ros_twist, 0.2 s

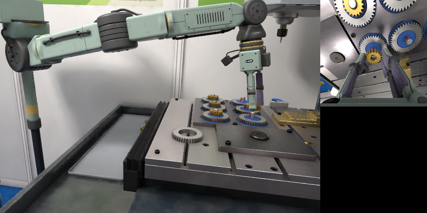R 946 -19 925, 18 -7 -98, 34 94 0, 38. Base. Camera 774 -747 1111, -14 95 -29, 99 16 4

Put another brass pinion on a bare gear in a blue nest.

twist: {linear: {x: 0.001, y: 0.000, z: -0.022}, angular: {x: 0.00, y: 0.00, z: 0.00}}
gripper: {position: 0.026}
cmd_vel: {linear: {x: 0.000, y: 0.000}, angular: {z: 0.00}}
